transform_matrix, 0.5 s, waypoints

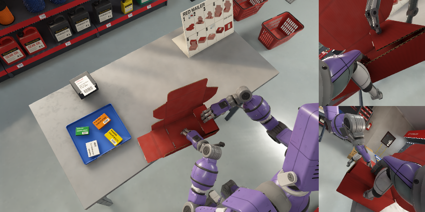R 460 -74 90, 7 35 -93, 17 92 36, 65, tips 15 7 124, 21 87 125, 4 86 125, -12 87 122. L 433 59 10, 11 0 -99, -99 6 -11, 96, tips 15 8 123, 21 -106 124, 4 -106 125, -13 -107 122. Base. Camera 266 486 1235, 32 -29 -90, -58 -81 6
right matrix: -0.983 0.171 0.073 0.460 0.186 0.918 0.350 -0.074 -0.007 0.357 -0.934 0.090; gripper: 0.065; thumb: 0.015 0.007 0.124; index: 0.021 0.087 0.125; middle: 0.004 0.086 0.125; ring: -0.012 0.087 0.122
left matrix: -0.055 -0.993 0.105 0.433 -0.998 0.055 -0.002 0.059 -0.004 -0.105 -0.994 0.010; gripper: 0.096; thumb: 0.015 0.008 0.123; index: 0.021 -0.106 0.124; middle: 0.004 -0.106 0.125; ring: -0.013 -0.107 0.122
base: 0.000 0.000 0.000

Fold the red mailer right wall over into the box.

right matrix: -0.983 0.179 0.046 0.461 0.185 0.959 0.216 -0.070 -0.005 0.221 -0.975 0.076; middle: 0.004 0.088 0.125
left matrix: -0.054 -0.997 0.052 0.428 -0.999 0.054 -0.001 0.059 -0.002 -0.052 -0.999 -0.001; gripper: 0.084; thumb: 0.016 0.008 0.123; middle: 0.005 -0.089 0.128; ring: -0.012 -0.107 0.122
